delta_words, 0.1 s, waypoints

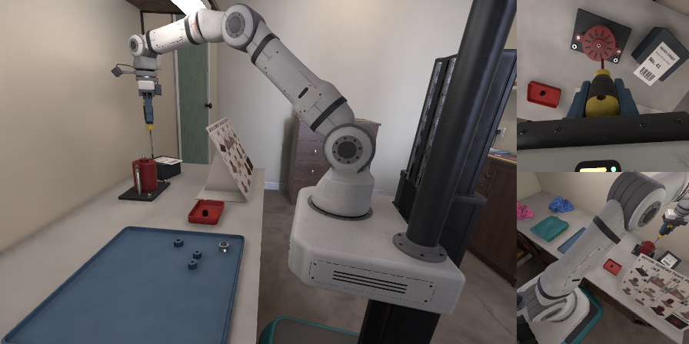R -379 105 867, 0 100 0, -36 0 93, 31. Base. Camera 1164, 2 31 95, 100 -6 0

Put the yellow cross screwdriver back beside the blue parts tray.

R right 8 up 2 near 9 ccw 17 close 10 B500500500
